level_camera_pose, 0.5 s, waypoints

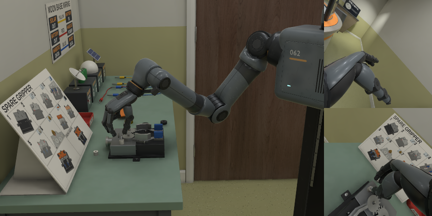R -154 483 1111, -5 100 -1, -93 -5 -36, 21, tips 17 27 124, 25 64 125, 6 64 124, -13 42 58. L 413 275 680, -98 21 5, 5 -3 100, 96, tips 17 13 122, 29 -106 123, 6 -107 125, -18 -107 121. Camera 1396, -1 34 94, 100 2 0
R462621528495600499407495464021t500500500i500500500m500500500r500500500 L603569420402521505505497600096t500500500i500500500m500500500r500500500

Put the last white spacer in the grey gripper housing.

R449620529489599497448492415025i500502500m500503500r500499508 L603569420402521504503497600096
